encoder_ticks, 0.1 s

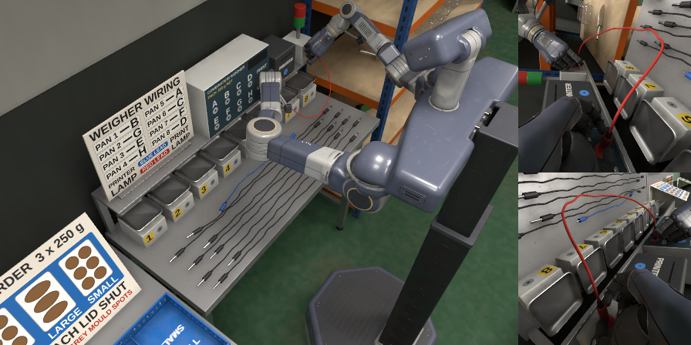R joints 44 74 -36 38 73 -86 -131, 664 -433 226, 65 -14 -75, -8 96 -26, 9, tips 18 29 106, 22 62 108, 6 45 62, -10 43 56, -22 42 51. L joints 1 89 -97 54 95 -31 -56, 661 -138 224, 64 -5 -77, 7 100 -1, 10, tips 19 -28 107, 20 -63 108, 6 -45 63, -10 -43 56, -22 -42 51. Torso joints 591. Base. Camera -145 917 1236, 42 -53 -74, -79 -62 -1
2545,2884,1633,2480,2883,1071,559,9,18,29,106,22,62,108,6,45,62,-10,43,56,-22,42,51,2059,3061,941,2660,3127,1696,1416,10,19,-28,107,20,-63,108,6,-45,63,-10,-43,56,-22,-42,51,591,0,0,2048

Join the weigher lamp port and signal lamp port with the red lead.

2559,2866,1633,2517,2878,1076,570,9,18,29,106,21,62,108,6,45,62,-10,44,55,-21,41,51,2062,3078,909,2688,3084,1716,1486,10,17,-29,107,19,-64,108,6,-43,71,-10,-41,63,-21,-40,57,591,0,0,2048
